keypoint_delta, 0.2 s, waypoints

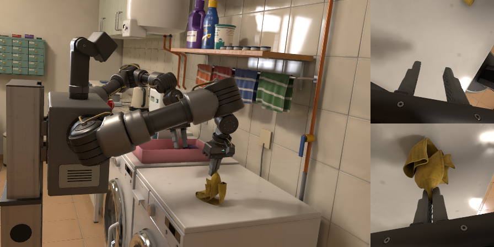R 139 416 1303, -12 98 18, -84 0 -54, 4. L 13 380 1544, 25 93 -28, -75 0 -66, 40. Base. Camera 1375, 2 18 98, 100 -8 0

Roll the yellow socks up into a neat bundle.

R510496486489498504497498508 L500500500 B500500500
